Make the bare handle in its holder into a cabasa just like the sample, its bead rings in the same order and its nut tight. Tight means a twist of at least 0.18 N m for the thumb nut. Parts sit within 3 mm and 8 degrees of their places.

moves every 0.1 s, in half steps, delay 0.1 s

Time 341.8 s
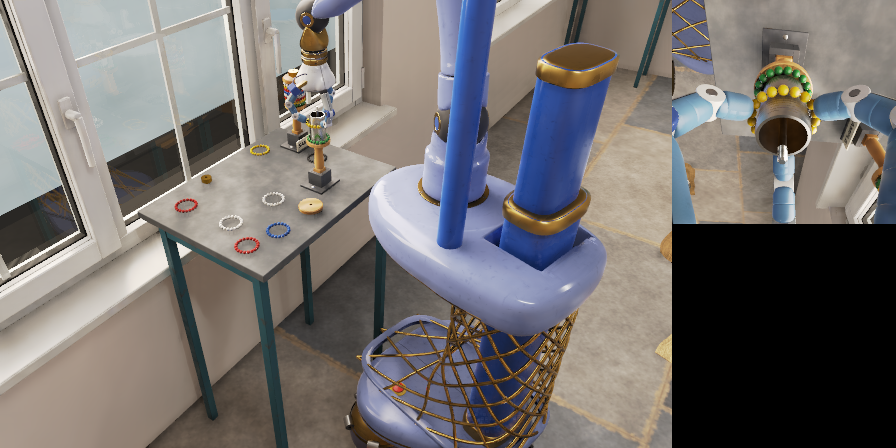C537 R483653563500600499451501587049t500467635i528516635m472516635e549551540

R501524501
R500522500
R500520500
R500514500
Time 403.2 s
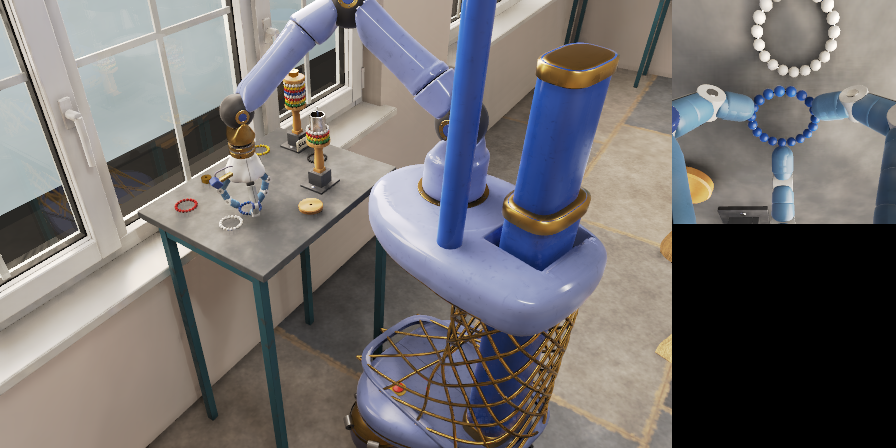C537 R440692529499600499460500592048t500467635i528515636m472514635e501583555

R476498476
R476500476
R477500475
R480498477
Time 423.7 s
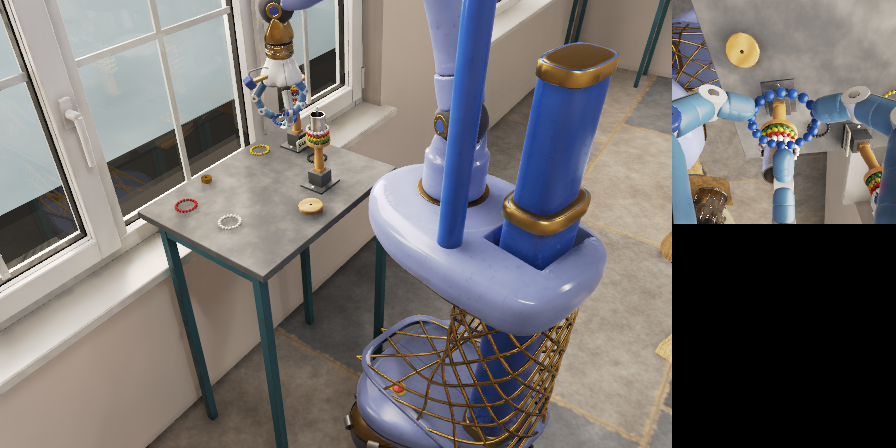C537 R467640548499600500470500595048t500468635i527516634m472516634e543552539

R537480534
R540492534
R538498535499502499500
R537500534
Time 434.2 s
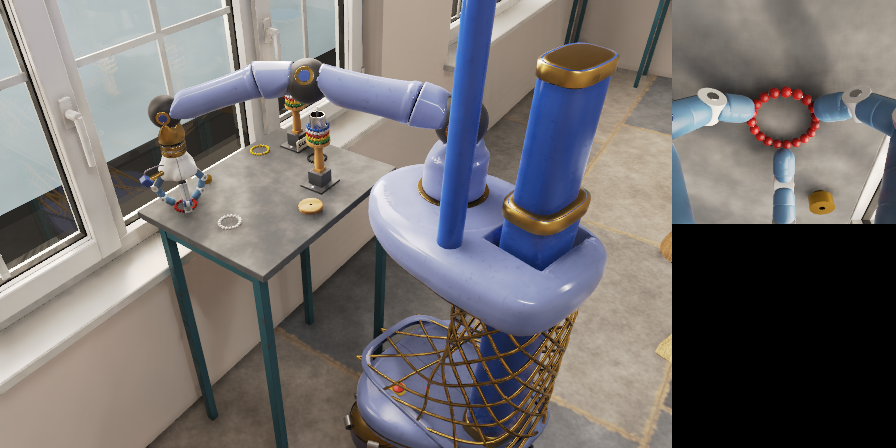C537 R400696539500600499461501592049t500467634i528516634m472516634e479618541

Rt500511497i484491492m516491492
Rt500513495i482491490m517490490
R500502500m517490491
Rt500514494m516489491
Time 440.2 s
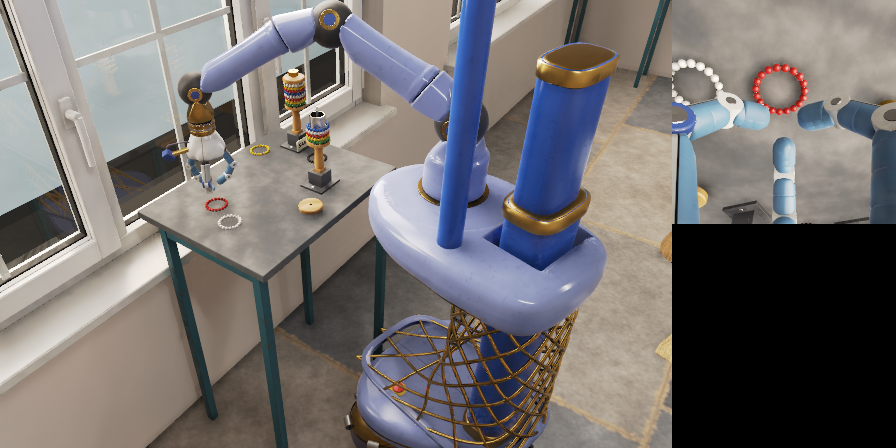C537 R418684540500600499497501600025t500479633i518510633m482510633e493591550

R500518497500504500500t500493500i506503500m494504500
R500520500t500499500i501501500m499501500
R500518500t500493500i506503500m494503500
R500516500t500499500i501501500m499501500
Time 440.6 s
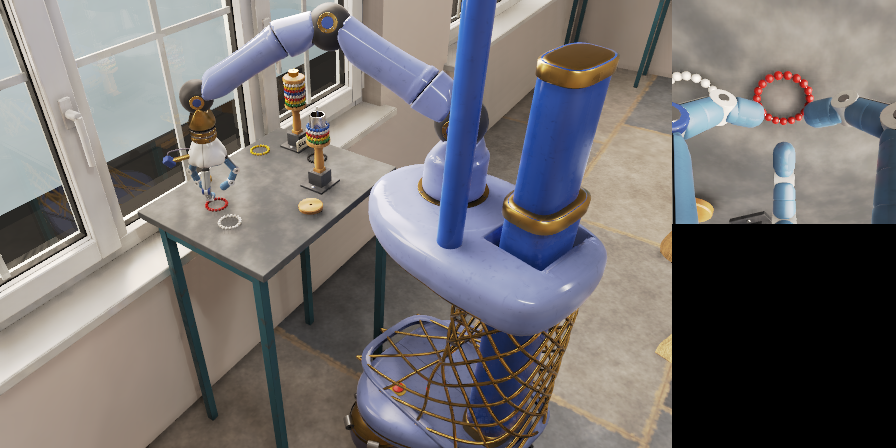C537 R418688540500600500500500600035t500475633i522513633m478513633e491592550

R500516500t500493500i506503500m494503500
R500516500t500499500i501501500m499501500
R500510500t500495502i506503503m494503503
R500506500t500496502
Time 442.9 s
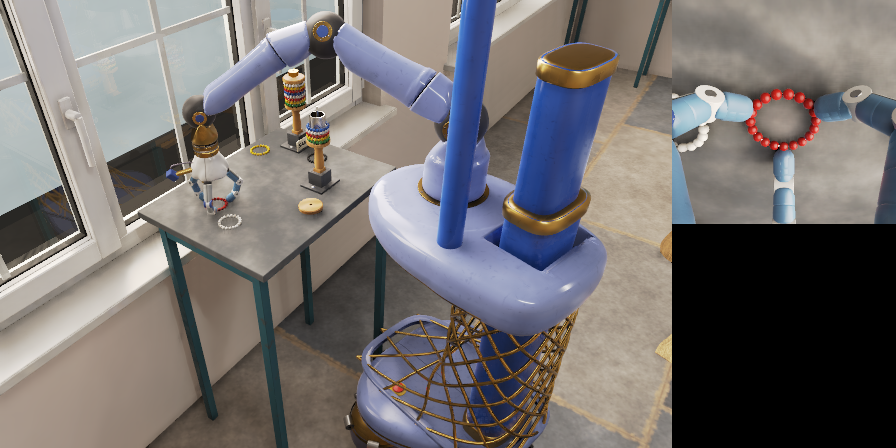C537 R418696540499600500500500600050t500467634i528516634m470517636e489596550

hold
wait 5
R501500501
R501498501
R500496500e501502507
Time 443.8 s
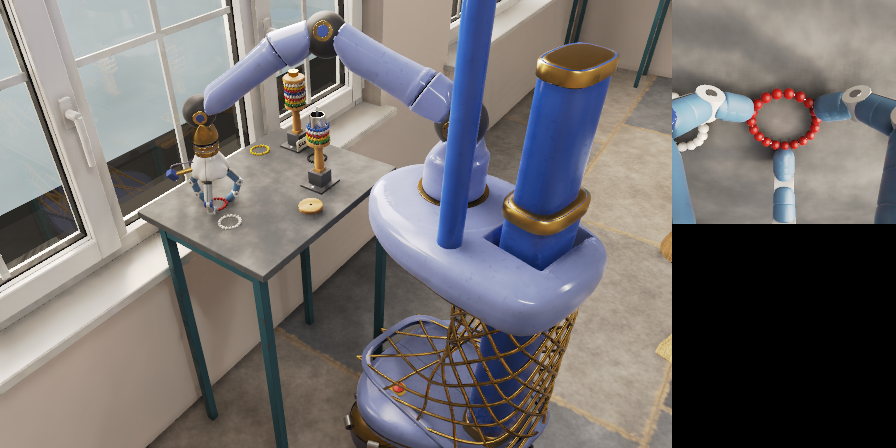C537 R419696540499600500500500600049t500468633i528516635m471516635e490596550

R501494499
R500492500i495497498m505497498
R500490500
R500490500t500505498i493496497m506496497
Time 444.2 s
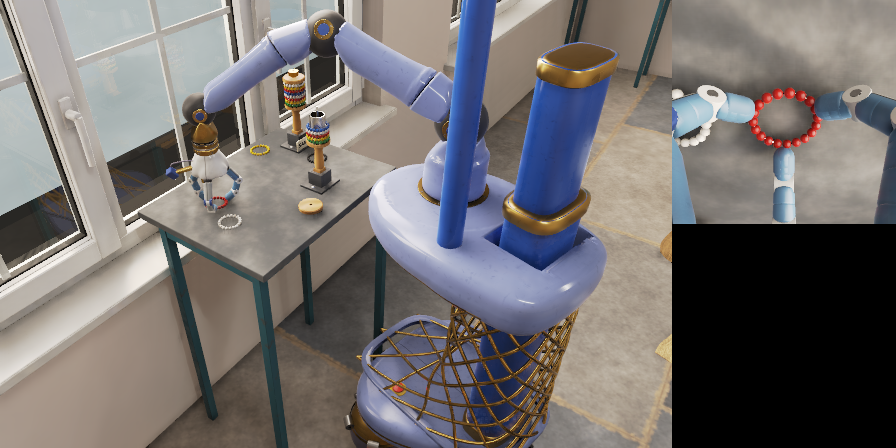C537 R419695540499600500500500600049t500468633i529516635m472516635e490595551

R500492500i492495497m507496497
R500494500t500506498i491495497m508495497
Ri490494496m509495496
Rt500507497m510495496
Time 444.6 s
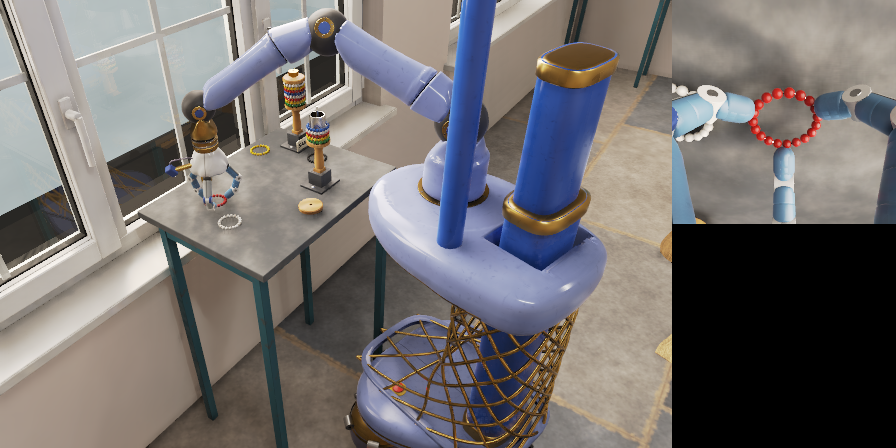C537 R419693540499600500500500600049t500468633i529516635m472516635e490595551

Rt500508497i488493495m510494496
Rt500509496i487493494m511494495
R501498501
R501496501t500510496i485492493m512492494
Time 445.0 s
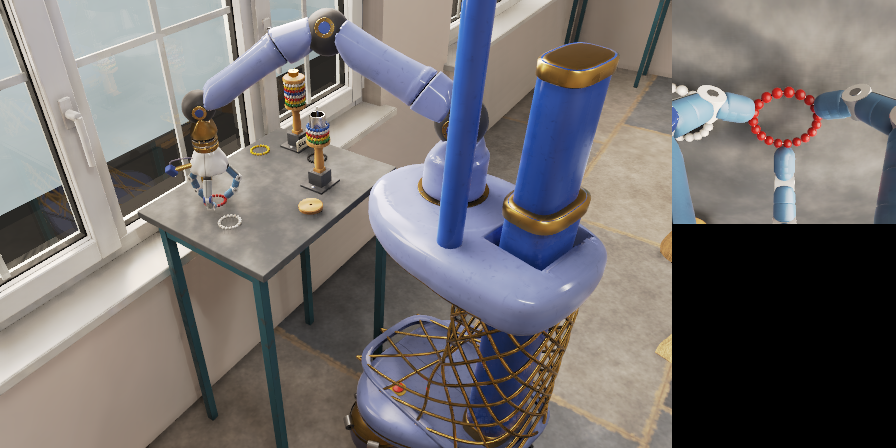C537 R419693540499600500500500600049t500468634i529516635m472516635e490595551

R504490501
R507486501t500511495i484492492m514491493
R508482503i483491492
R511478503t500512494i482491491m515490492
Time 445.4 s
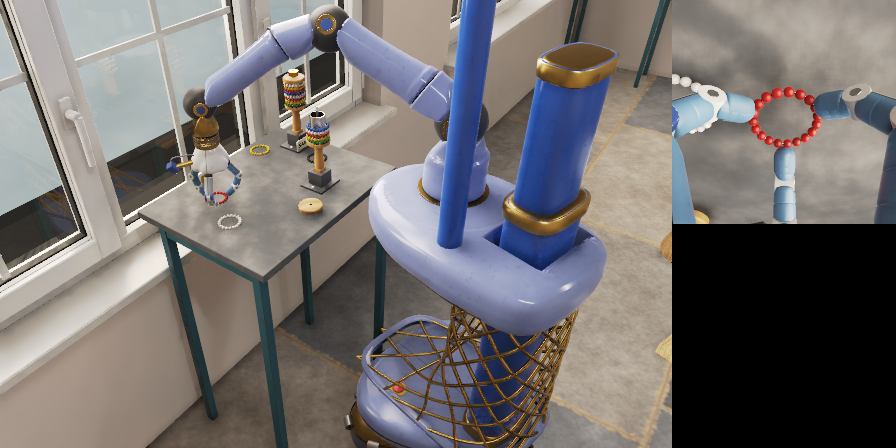C537 R420691540499600500500500600049t500468634i529516635m472516635e492592551

R516474504500498500500t500513494i481490490m516490491
R518470507500496500500
R523468508499494499500t500514493i480489489m518489490
R525464508499492499500i479489488
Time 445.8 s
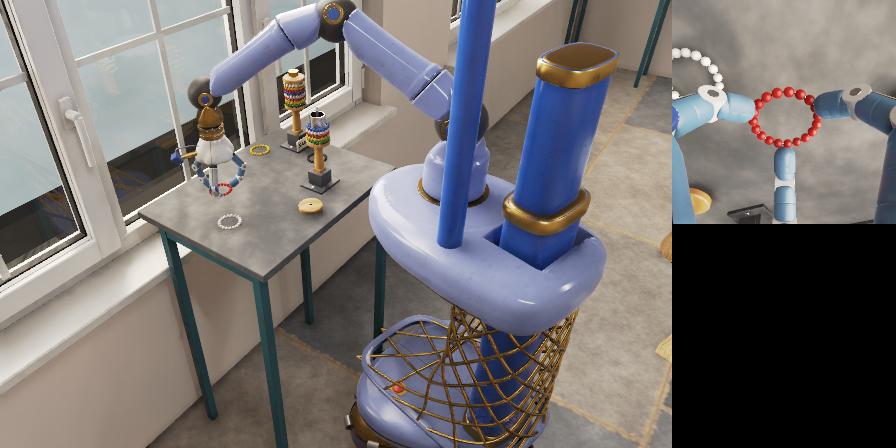C537 R424684541499600499497501600049t500468634i529516635m473517635e496587552

R530462510500492500500t500515493i478489488m519488490
R533462510500492500500t500515492i477489487m519487489
R534464511500492497500
R534464511500490497500t500517491i476488485m521486487
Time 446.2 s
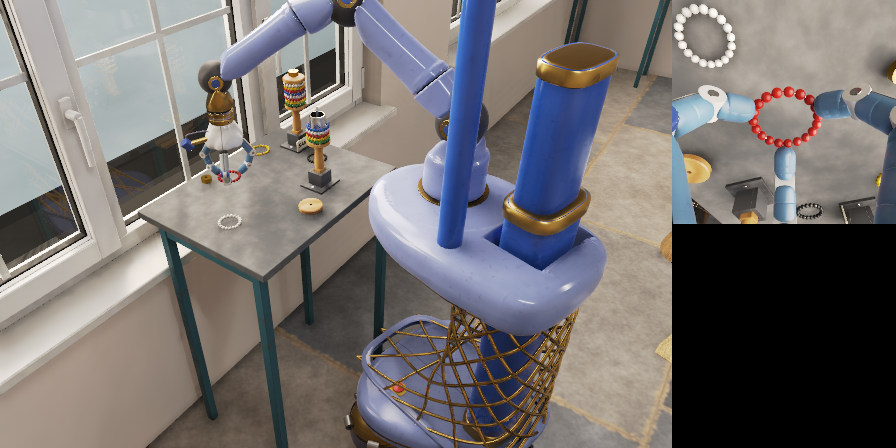C537 R431676544499600500491500600049t500468634i529516635m473517635e503579554

R534464511500490500500e537472511
R534462514500492500500t500518491i474487484m522486486
R534464514499492499500
R533466513499490499500t500518490i473487483m523485485
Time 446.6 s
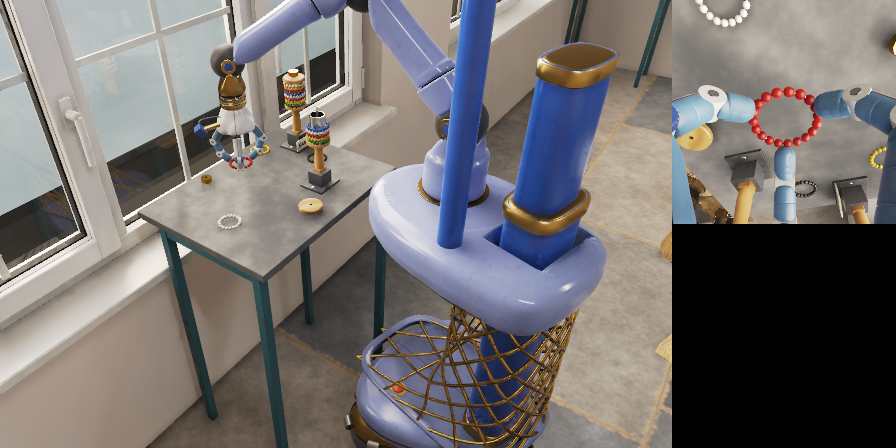C537 R438668547499600499483500599049t500468634i529516635m473517635e512572555

R531466511500490497500
R531464511501492499500
R531464511500492500500
R531466511499492499500
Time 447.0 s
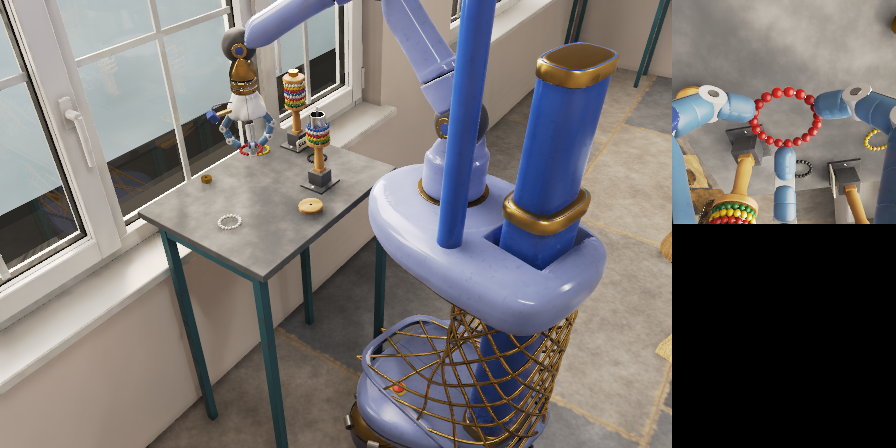C537 R445661549499600500476500597049t500468634i529516635m473517635e520566554

R531464511499492499500
R531464511499492499500
R531462511501492499500
R530462510501494499500
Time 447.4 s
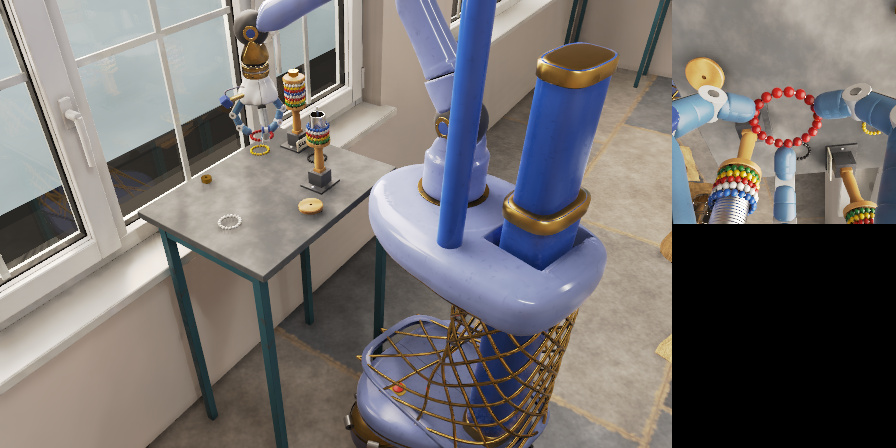C537 R453652552499600500470500595049t500468634i529516635m473517635e528561552

R528462508
R528462508499498499500e532484490
R527462510e532486490
R528464511
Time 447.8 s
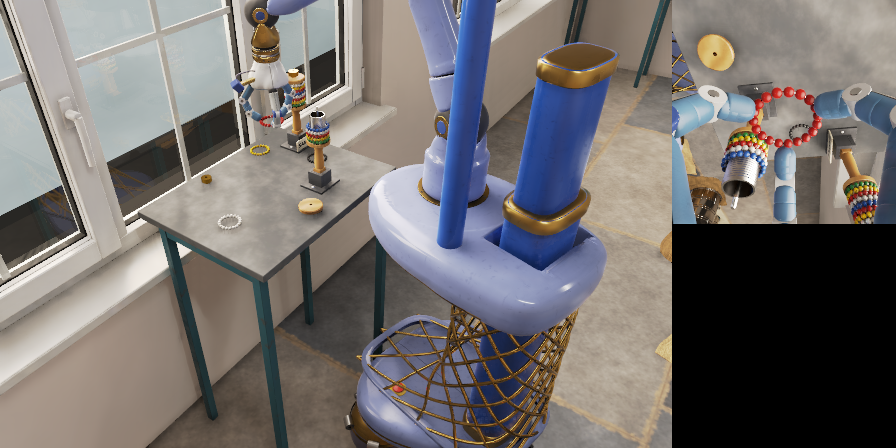C537 R458644554499600499469500595049t500468634i529516635m473517635e535557549

R531468511
R533474513
R537480514
R541486513
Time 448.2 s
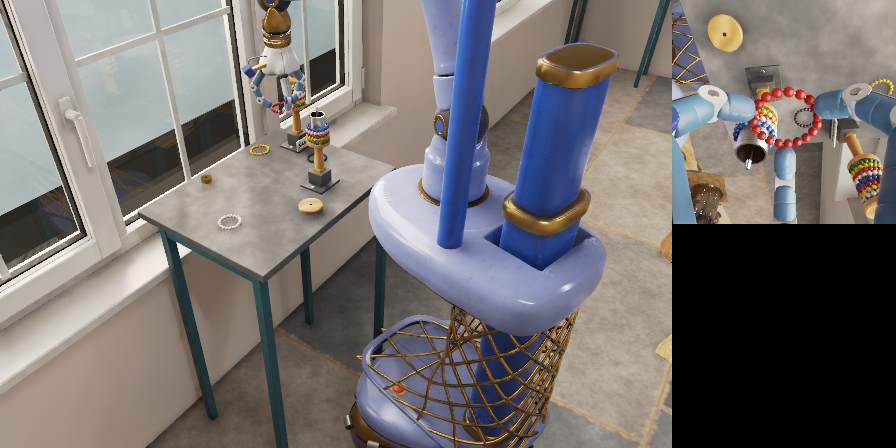C537 R465638557499600499468500595049t500468634i529516635m473517635e542553543

R542492514
R542498517
R542500517
R544502515i472488483m522484486
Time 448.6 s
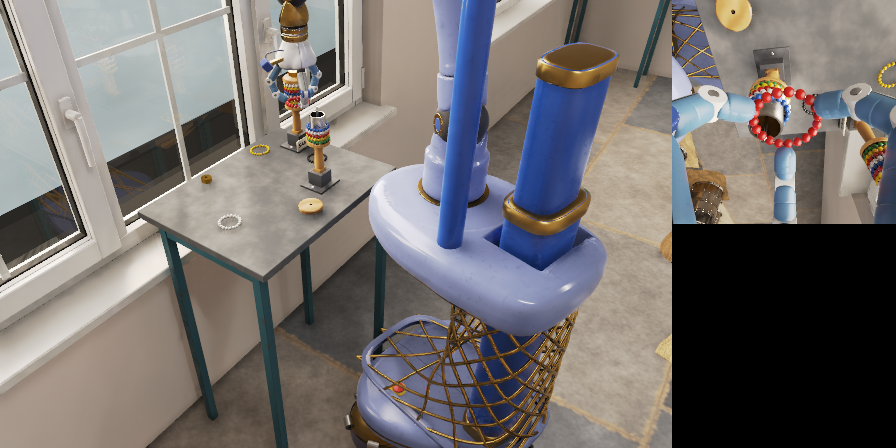C537 R476638560499600499468500595049t500468634i529516635m473517635e548550536

R538506513
R530510510
R523514508
R517516506
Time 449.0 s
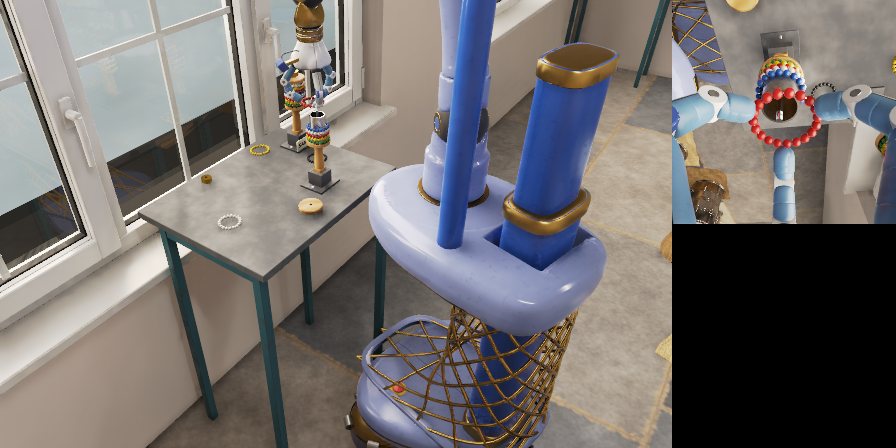C537 R482640562500600499469501595049t500468634i528517635m472516636e551549530

R510520504
R504520501
R500518500i474487483m524485484
R499512499
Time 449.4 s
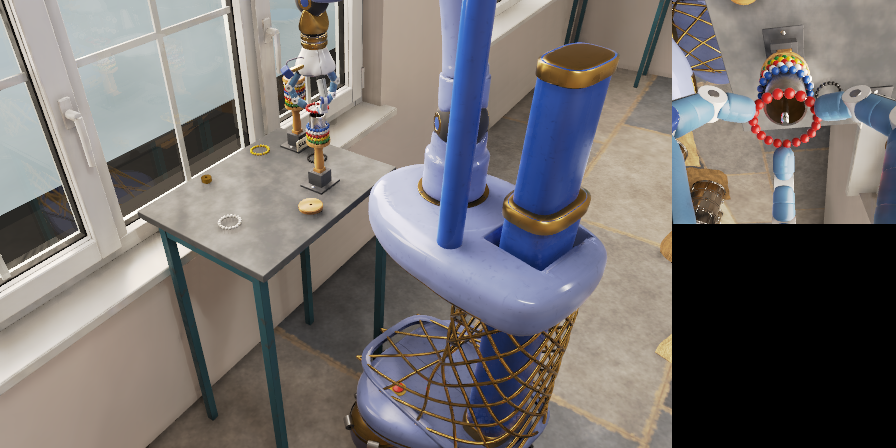C537 R483644563500600499469501595049t500468634i528517635m472516636e550549531

R500508500
R500506500
hold
hold
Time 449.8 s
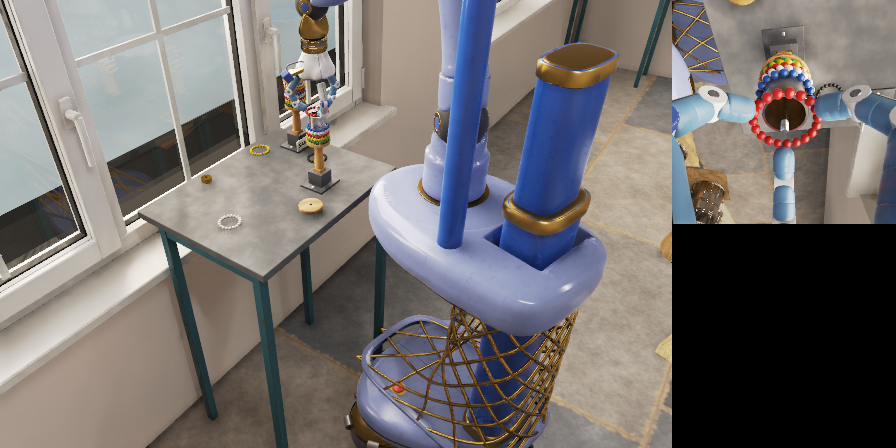C537 R483645563500600499469501595048t500469634i528517635m472516636e550550532

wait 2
R500500500
R500504500
R500508500
R500508500
R500510500
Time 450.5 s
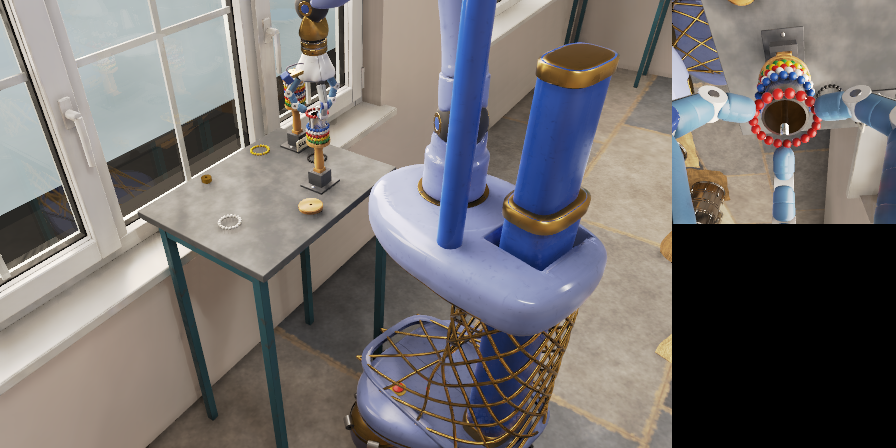C537 R483647563500600499469501595048t500469634i528517635m472516636e550550533

R501512499
R503514500
R501516501
R500518500
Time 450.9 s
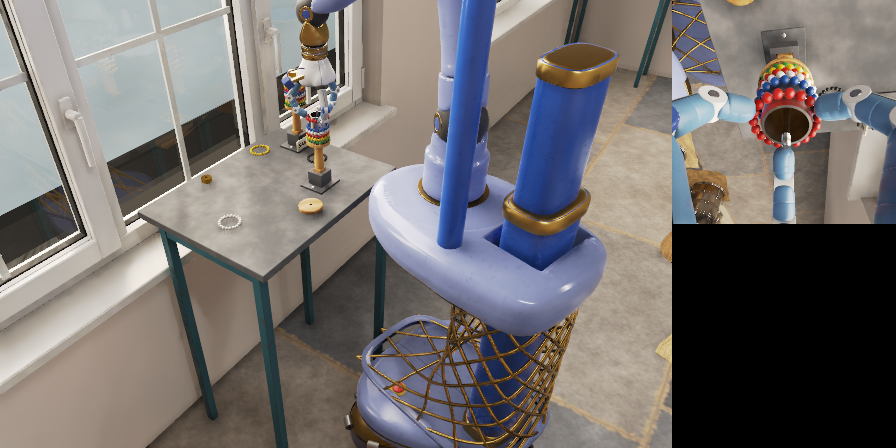C537 R483650563500600499469501595048t500469634i528517635m472516636e549550535

R500516500
R501510501
hold
R500500500
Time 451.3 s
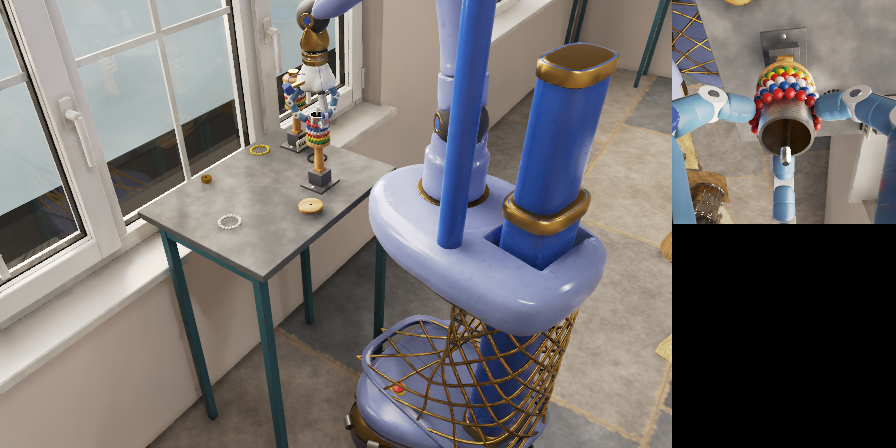C537 R483653563500600499469501595048t500469634i528517635m472516636e549551537

hold
hold
Rt500514493i479489488m519489489
Rt500505498i492496497m507496497
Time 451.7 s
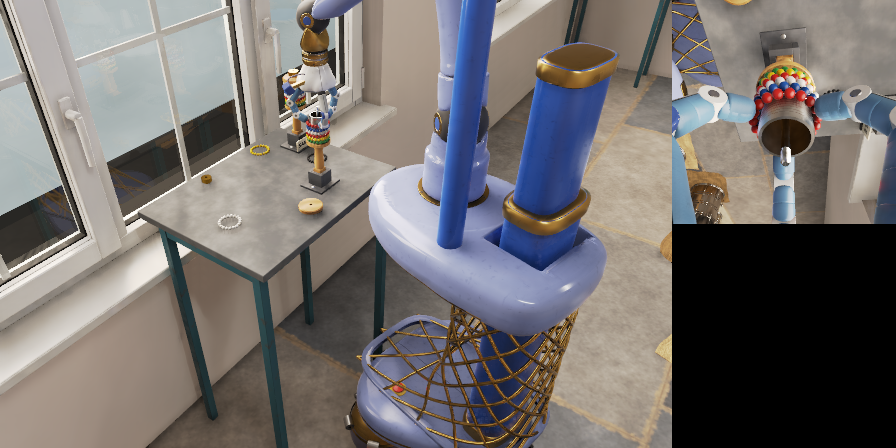C537 R483653563500600499469501595048t500469634i529517635m472516636e549550537

Rt500499501i500500501m500500501
Rt500498502i501501502m499501502
Ri502501503m498501503
Rt500497504i502501503
Rt500498503i502501502m498501501
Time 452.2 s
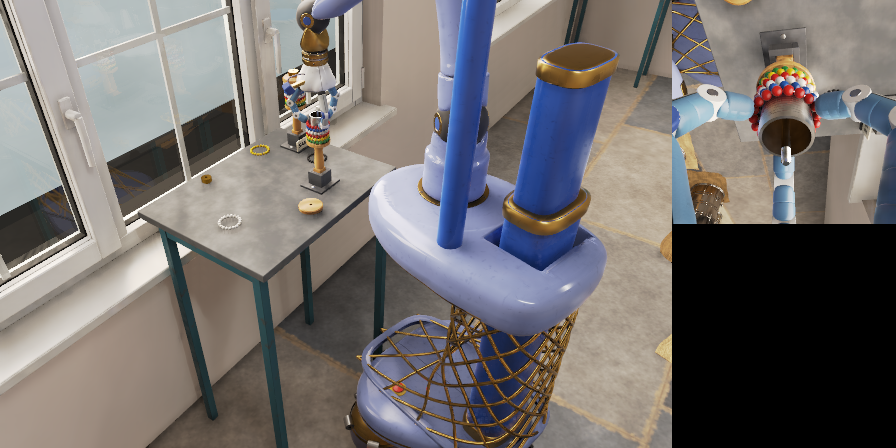C537 R483653563500600499469501595054t500465638i531518639m470517639e549550537

Rt500498502
Ri501501500m498501500
Rt500499500i501501500m498501500
Rt500499500
Rt500498501i501500500
hold
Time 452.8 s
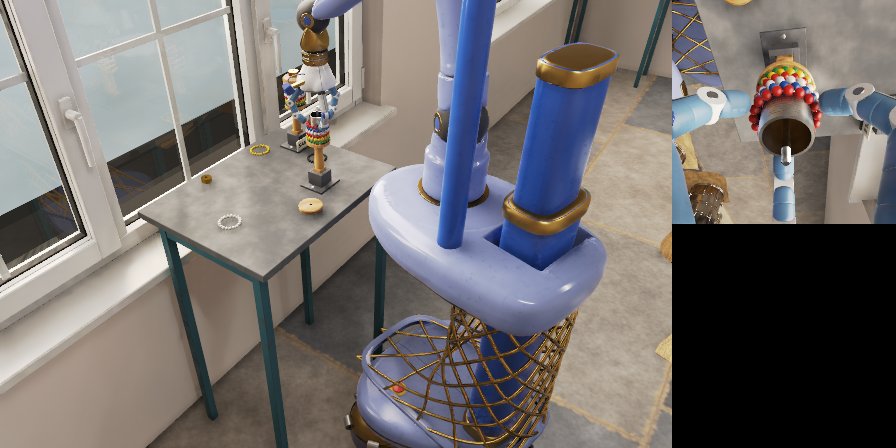C537 R483653563500600499469501595058t500463639i532519639m468518639e549550537

hold
R500496500
R500488500
R501478499
R500468500
R496460501500498500500
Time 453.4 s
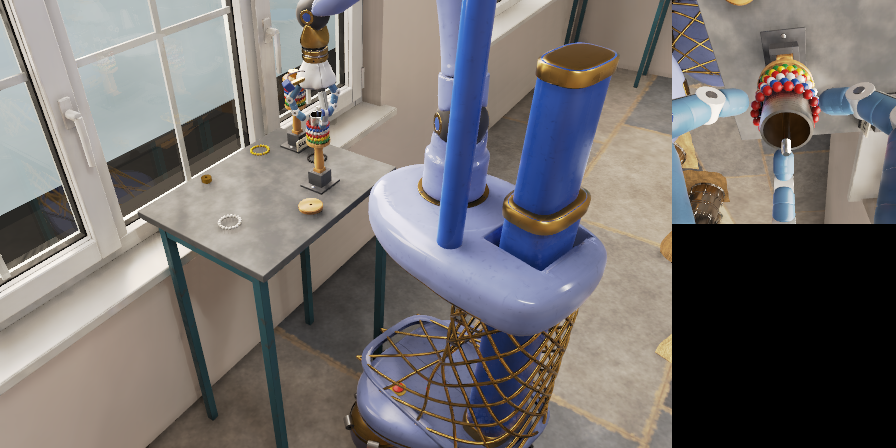C537 R483649562500600499469500595058t500463639i532518639m468518639e550550533

R493454504
R483458509500494500500
R469466514500488500500e494506540
R452480523500484500500e483516571
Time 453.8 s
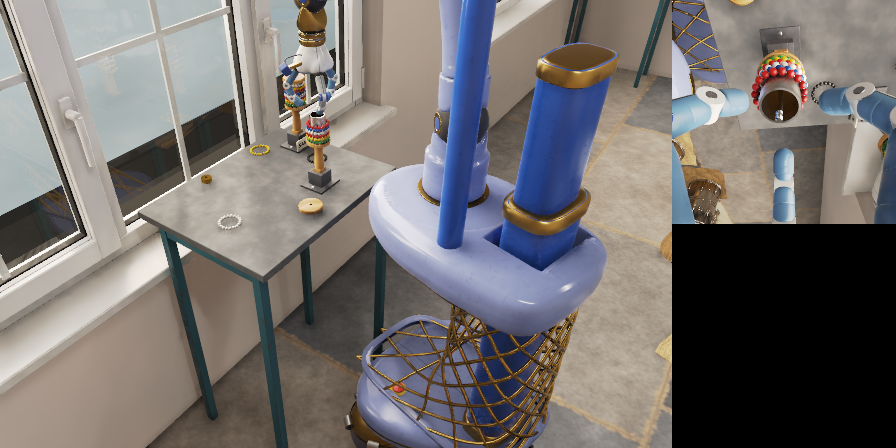C537 R480640564499600500465500594058t500463639i532518639m468518639e550550535

R438488529500480500500t500502498i498499497m502499497
R431498527500476500500t500503498i497499499m503499499
R428508527500474500500t500508496i491495497m510495497
R429520529501474501500t500502499i499499500m501500500
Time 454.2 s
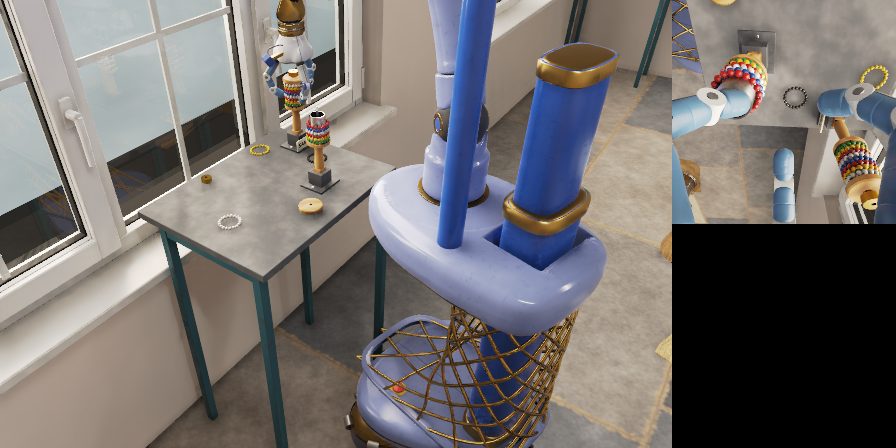C537 R467638570500600499450501587054t500465638i530518637m470517637e541557552

R429532529501474501500t500504499i493496497m507496497
R436544527501474501500t500507498i489494494m511494494
R441554529500476503500t500498500i503502500m497501500
R446560531500480503500t500495500i506504501m493504501
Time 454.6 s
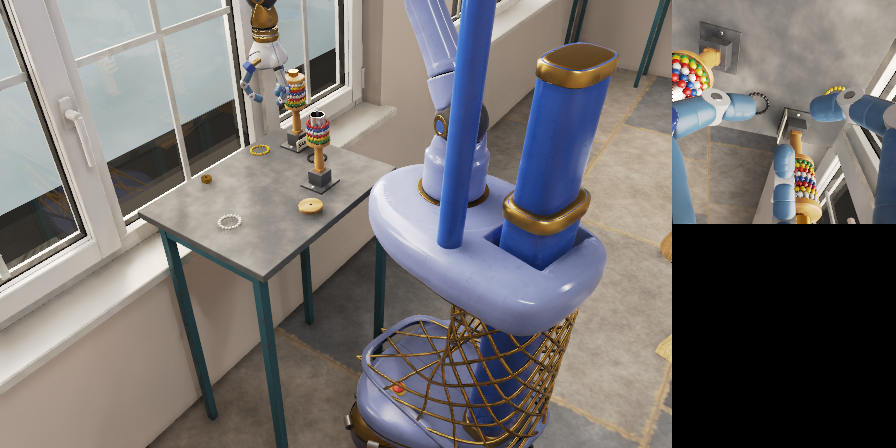C537 R452646576501600499434501575035t500472635i521512634m479512633e528568564

R455564534501482501500i509505502
R463566540501488501500
R469564548501492501500t500500499
R475564554e475554534
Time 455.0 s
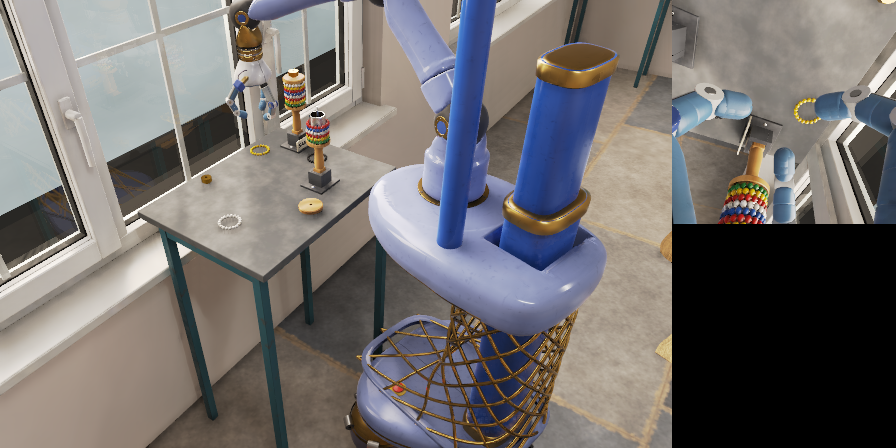C537 R442660584501600498427502568052t500465636i529517636m470517636e518580571

R479568558
R483566559
R487562555t500499501
R492558548
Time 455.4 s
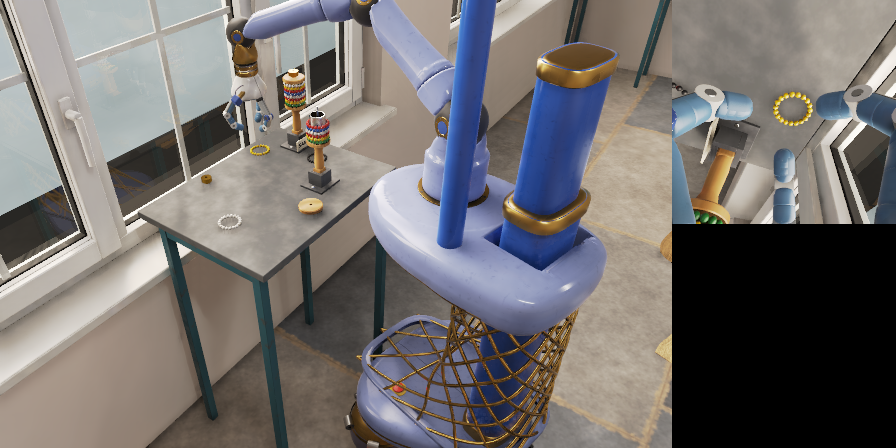C537 R438676598501600498426502567053t500466635i530517635m470518636e512592577

R493556541
R499552533
R507548524
R510538518
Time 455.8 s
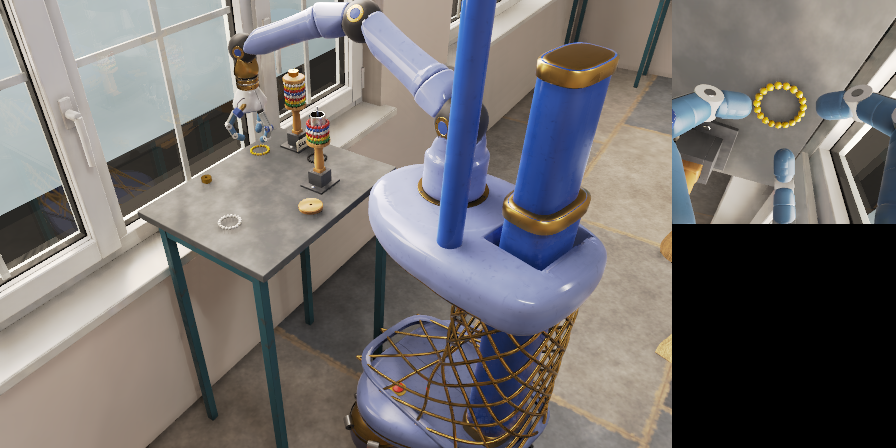C537 R437686604501600499426502567053t500465636i530517635m470518636e510600580

R510530513501500501500
R506520506
R503512503
hold
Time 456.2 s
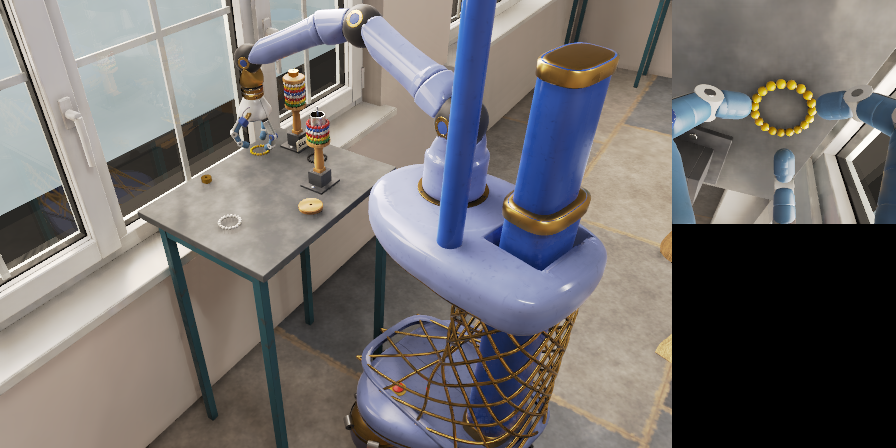C537 R439692607500600499426501567053t500465636i530517635m470518636e510602582

hold
hold
hold
R500504500
R500508500
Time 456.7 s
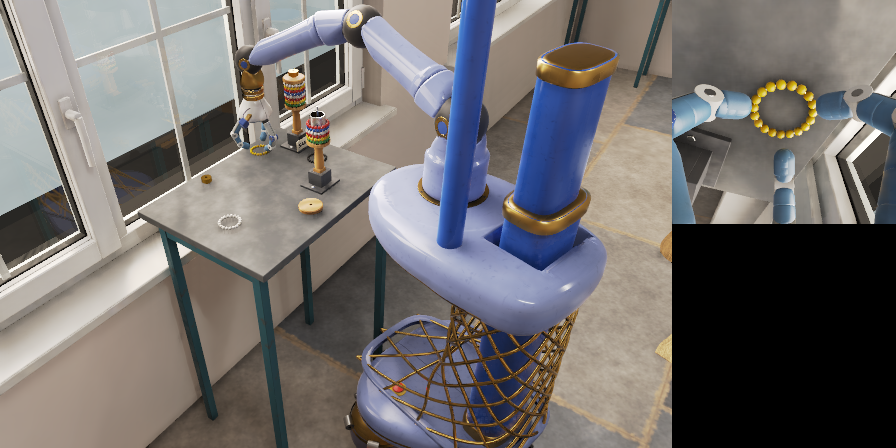C537 R439693607500600499426501567053t500465636i530517635m470518636e510602582

R500508500
R500508500
R501508501
R501508501
